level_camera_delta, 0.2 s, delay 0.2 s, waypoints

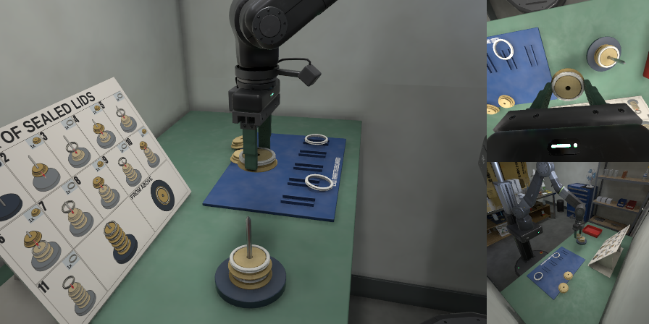R 15 294 632, -1 100 0, -34 0 -94, 62. Base. Camera 1226, -2 44 90, 100 4 0

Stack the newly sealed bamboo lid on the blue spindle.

R496498458499496499490 B500500500
